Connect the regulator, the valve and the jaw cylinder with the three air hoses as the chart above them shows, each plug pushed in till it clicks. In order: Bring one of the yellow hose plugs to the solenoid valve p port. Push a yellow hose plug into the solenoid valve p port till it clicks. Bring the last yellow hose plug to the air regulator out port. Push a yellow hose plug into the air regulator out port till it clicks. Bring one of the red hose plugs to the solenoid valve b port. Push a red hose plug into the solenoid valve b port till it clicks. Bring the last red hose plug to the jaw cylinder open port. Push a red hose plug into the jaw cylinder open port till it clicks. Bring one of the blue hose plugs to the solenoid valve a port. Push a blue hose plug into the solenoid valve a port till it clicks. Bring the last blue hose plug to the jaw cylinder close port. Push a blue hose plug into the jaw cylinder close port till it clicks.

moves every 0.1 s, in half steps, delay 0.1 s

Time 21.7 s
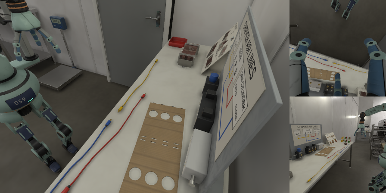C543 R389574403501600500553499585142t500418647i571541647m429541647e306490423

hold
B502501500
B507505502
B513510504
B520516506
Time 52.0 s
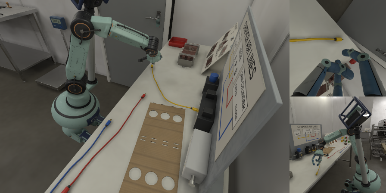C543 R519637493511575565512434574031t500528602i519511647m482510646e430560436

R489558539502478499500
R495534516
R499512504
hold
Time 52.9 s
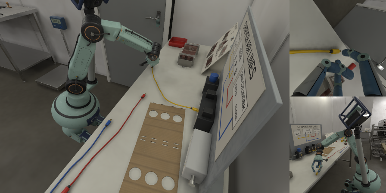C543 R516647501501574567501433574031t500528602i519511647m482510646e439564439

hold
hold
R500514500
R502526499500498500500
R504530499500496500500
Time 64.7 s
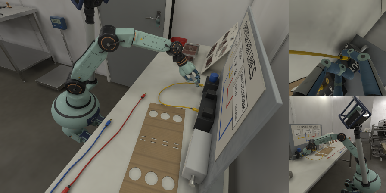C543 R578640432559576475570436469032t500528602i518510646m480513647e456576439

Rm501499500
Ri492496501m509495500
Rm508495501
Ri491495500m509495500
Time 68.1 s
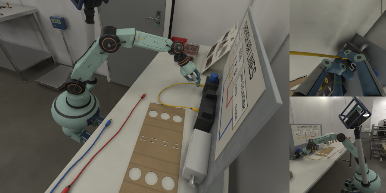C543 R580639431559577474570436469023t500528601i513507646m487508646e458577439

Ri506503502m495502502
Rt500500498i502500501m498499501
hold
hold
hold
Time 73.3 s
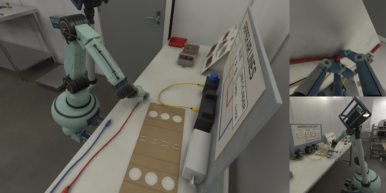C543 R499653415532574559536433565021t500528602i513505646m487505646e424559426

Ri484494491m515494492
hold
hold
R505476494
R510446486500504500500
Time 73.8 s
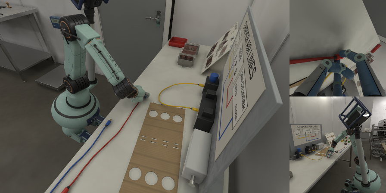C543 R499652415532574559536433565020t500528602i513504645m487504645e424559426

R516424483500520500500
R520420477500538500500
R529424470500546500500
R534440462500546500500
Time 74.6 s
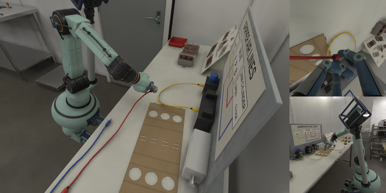C543 R513627400558574534565433537020t500528602i512502645m487502645e414555434

R547498450499548498500
R547500450499548498500
R547502448498548501500
R551502447498548501500
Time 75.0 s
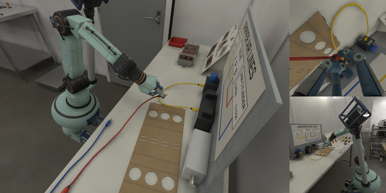C543 R524626388566574512574433512020t500528602i512501645m487502645e416556433

R555504447498548501500
R557504447498548499500
R561506448498548499500
R564506451498544499500
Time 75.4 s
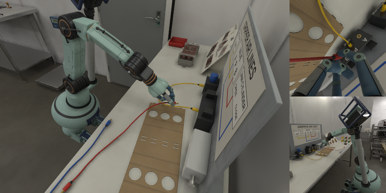C543 R535627376565575488573434485020t500528602i512501645m487502645e422558429

R562506458498534501500
R551508468498522501500
R528506483
hold
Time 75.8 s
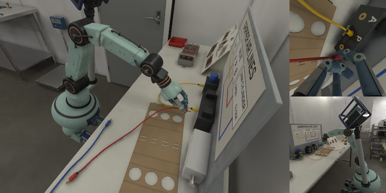C543 R547628368561575474569434470020t500528602i512501645m487502645e433563424

hold
R500502500
hold
hold
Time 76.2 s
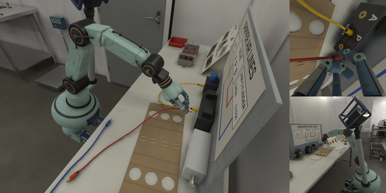C543 R548628368561575474568433470020t500528602i512501645m487502645e434563423

hold
hold
R500500500500502500500
hold
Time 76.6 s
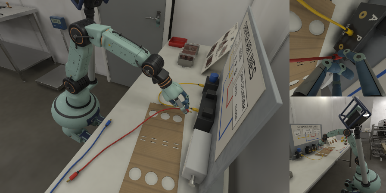C543 R548628367561575474568433470020t500528602i512501645m487502645e434563423

R500500500500500500500
hold
hold
R504512499505502496500
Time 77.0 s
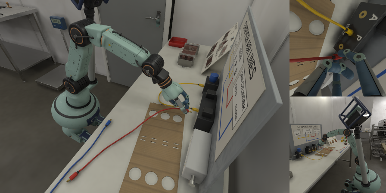C543 R548628367561575474568433470020t500528602i512501645m487502645e434563423

R510526499510502493500
R512536498514504491500
R512536498516504491500
R512534498514504490500
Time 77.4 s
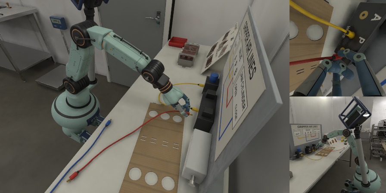C543 R550634367564574478564433463020t500528602i512501644m487502645e436565422

R512530498512504492500
R511516496507502496500
R513506494
hold
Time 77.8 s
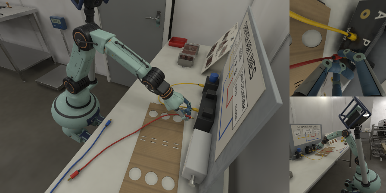C543 R552639367567572482560433457020t500528602i512501644m487502645e438567420

hold
hold
hold
hold
hold
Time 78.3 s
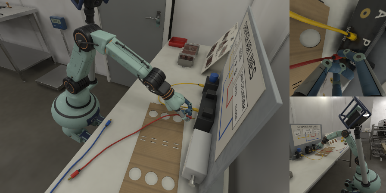C543 R553639367567572482560433457020t500528602i512501644m487502645e439567419

R502500499
R506498498
R508498498
R510498497
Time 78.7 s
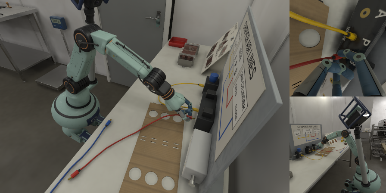C543 R554639366567572482560433457020t500528602i512501644m487502645e440568419

R509500495
R511500495
R515500493
R519500492
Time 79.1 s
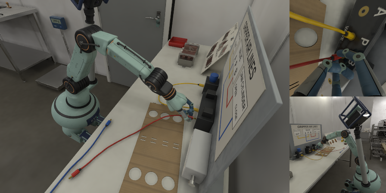C543 R555638366567572482560433457020t500528602i512498643m486499644e441569418

R520500492
hold
hold
R500502500
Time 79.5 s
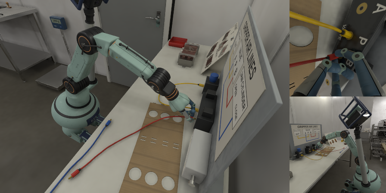C543 R558638365567572482560433457013t500528602i506497641m491499643e443570417

R493500504
R493500504
Rt500500498
hold
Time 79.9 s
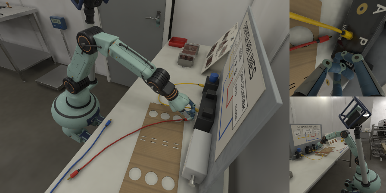C543 R557638365567572482560433457010t500528602i504498640m494501642e442570418

R500500500
hold
hold
Rt500500501
hold
Rt500500502
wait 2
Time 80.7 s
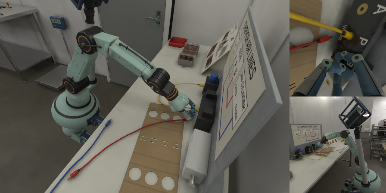C543 R557638365567572482560433457010t500528602i504498640m494501642e442570418

R491502505498494501500t500500498
R480506510496488501500
R477508513495478504500
R483510512491470505500
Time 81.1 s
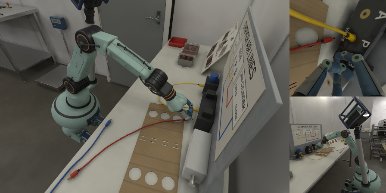C543 R555639367568572485563432462010t500528600i504498640m494501642e441569418

R492512509491464505500
R497512509490464503500t500500501
R499512509490464503500t500500502
R499514511489464504500t500500502
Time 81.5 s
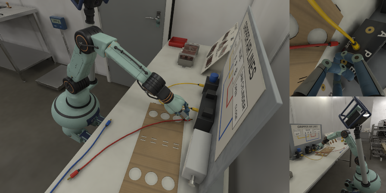C543 R553642369568573497572432485010t500528601i504498640m494501642e441569417

R503516510490466501500
R503518510492472500500
R502512508494482500500t500500498
hold
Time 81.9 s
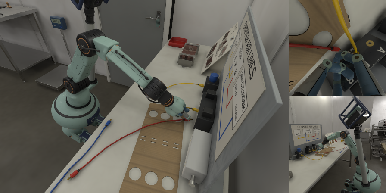C543 R553645371567574507574433507010t500528602i504498640m494501642e443571414

R500502500500498500500
hold
R500500500i498503503m502502502
Rt500500501i512511506m488510504
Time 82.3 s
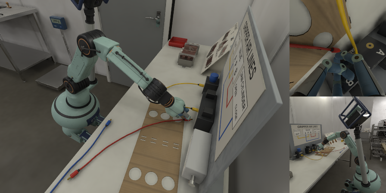C543 R553646372567574508574433509010t500528600i505498640m493501642e443572414

Rt500500502m489509504
hold
Ri507505501
hold
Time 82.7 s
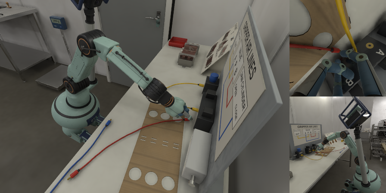C543 R553645372567574508574433509027t500528602i515508646m483510647e443572414

Rt500500499
Rt500500498
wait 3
R500514500500504500500t500500501
R501528502500506500500t500500502
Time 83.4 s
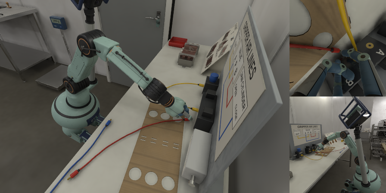C543 R553645372567574508574433509030t500528600i518510646m482510647e443572414

R501534504
R501530502500504500500
R500518500
hold
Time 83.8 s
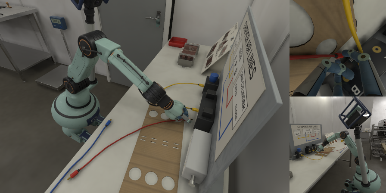C543 R553652372567574505574433506030t500528602i518511646m482510647e444572413

hold
hold
R501502502
R501504502
hold
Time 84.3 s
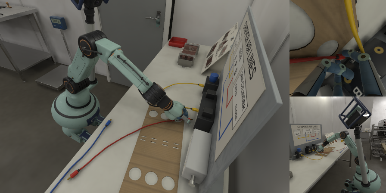C543 R553652372567574505574433505030t500528602i518511646m482510647e444573413

hold
R500502500
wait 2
R500502500
R500504500
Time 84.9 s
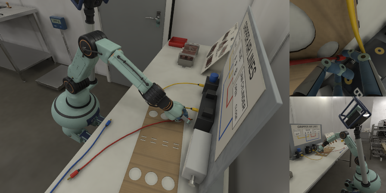C543 R553653372567574505574433505030t500528602i518511646m482510647e445573413

hold
Rm499500500
Rm498500499
Rm498499499
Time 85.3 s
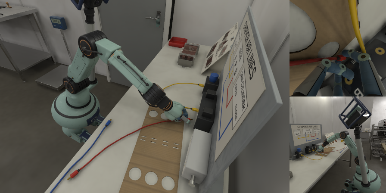C543 R553653372567574505574433506031t500528602i518511646m482511647e445573413

Rm497499499
R502500499m498499500
Rm499499501
Rm501500501
